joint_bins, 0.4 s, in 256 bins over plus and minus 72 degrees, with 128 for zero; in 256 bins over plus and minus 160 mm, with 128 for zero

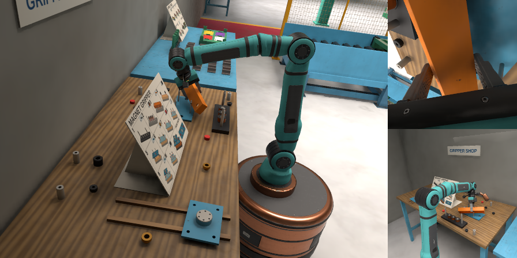R joints 3 2 105 -17 98 74, 572 -89 73, -42 -26 -87, 86 18 -47, 66. Base. Camera 700 1367 745, -9 -85 -52, -99 4 11

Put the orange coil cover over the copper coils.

128 127 122 127 135 125 129 128 128 128
